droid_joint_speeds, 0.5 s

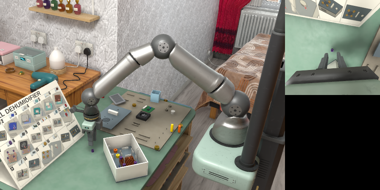R joints -13 51 21 84 -22 48 25, 578 262 61, 0 0 -100, 27 -96 0, 28. Torso joints 480. Base. Camera -121 1188 921, 39 -79 -47, -88 -47 5

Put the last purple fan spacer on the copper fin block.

[-0.03, 0.12, -0.04, 0.00, -0.02, -0.14, 0.02, 0.75, 0.000, 0.000, 0.000, 0.000]
